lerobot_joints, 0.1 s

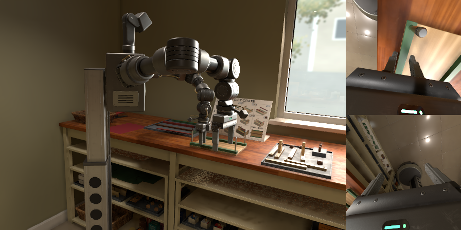R joints 117 64 -121 114 -79 8 2, 436 -454 209, 0 0 -100, -70 -71 0, 110. L joints 89 13 -118 98 -62 -5 136, 484 118 45, 0 0 -100, 61 79 0, 33. Torso joints 879. Base. Camera 131 -1433 515, 11 98 -19, 99 -10 3
{"right_j1.pos": 116.5, "right_j2.pos": 64.3, "right_j3.pos": -121.2, "right_j4.pos": 113.6, "right_j5.pos": -79.0, "right_j6.pos": 7.6, "right_j7.pos": 1.7, "right_grip.pos": 100, "left_j1.pos": 88.7, "left_j2.pos": 13.4, "left_j3.pos": -117.8, "left_j4.pos": 97.7, "left_j5.pos": -62.1, "left_j6.pos": -5.0, "left_j7.pos": 136.0, "left_grip.pos": 30, "t1.pos": 878.9, "forward.pos": 0.0, "left.pos": 0.0, "turn_left.pos": 0.0}

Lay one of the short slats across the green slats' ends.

{"right_j1.pos": 116.5, "right_j2.pos": 64.2, "right_j3.pos": -121.1, "right_j4.pos": 113.7, "right_j5.pos": -79.0, "right_j6.pos": 7.6, "right_j7.pos": 1.9, "right_grip.pos": 100, "left_j1.pos": 91.5, "left_j2.pos": 17.5, "left_j3.pos": -117.4, "left_j4.pos": 101.8, "left_j5.pos": -63.9, "left_j6.pos": -4.7, "left_j7.pos": 135.7, "left_grip.pos": 30, "t1.pos": 878.9, "forward.pos": 0.0, "left.pos": 0.0, "turn_left.pos": 0.0}
